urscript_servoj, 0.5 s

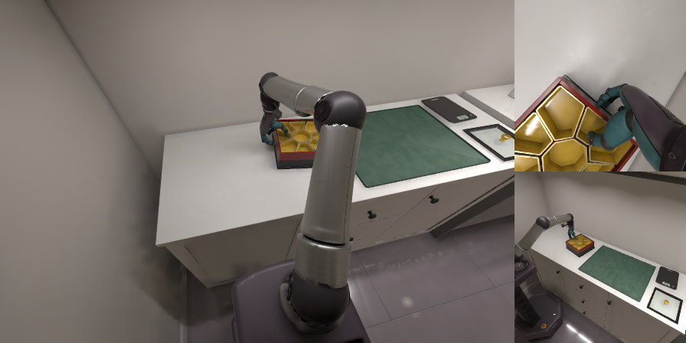R joints 23 51 33 61 -30 74 -77, 632 -108 77, -4 -65 -76, 6 76 -65, 55, tips 15 14 124, 23 80 125, 6 87 125, -10 40 66, -21 39 60. Torso joints 672. Base. Camera 17 135 652, 62 -15 -77, -23 -97 0
servoj([0.3960, 0.8964, 0.5823, 1.0719, -0.5234, 1.2951, -1.3499])
rq_move(109)
set_thumb([0.015, 0.014, 0.124])
set_index([0.023, 0.080, 0.125])
set_middle([0.006, 0.087, 0.125])
set_ring([-0.010, 0.040, 0.066])
set_little([-0.021, 0.039, 0.060])
set_torso([0.672])
set_base([0.000, 0.000, 0.0000])

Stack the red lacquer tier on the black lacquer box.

servoj([0.3955, 0.8719, 0.5893, 1.0424, -0.5112, 1.3443, -1.3636])
rq_move(117)
set_middle([0.006, 0.081, 0.125])
set_little([-0.021, 0.039, 0.059])
